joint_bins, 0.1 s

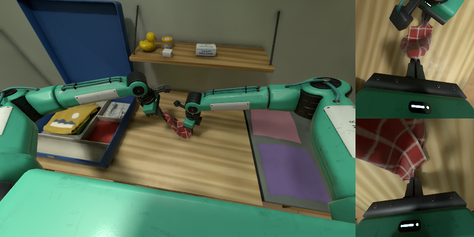R joints 86 16 -109 98 80 -70 12, 533 4 55, 5 0 -100, 95 -30 5, 2. L joints 73 51 -81 117 79 -72 -19, 528 157 149, 13 -30 -95, -99 -10 -10, 3. Torso joints 642. Base. Head 9 52. Camera 131 13 647, 61 9 -79, 15 -99 0

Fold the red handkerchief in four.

131 131 127 130 128 128 126 0 130 125 126 129 124 124 129 0 128 128 128 128 128 128
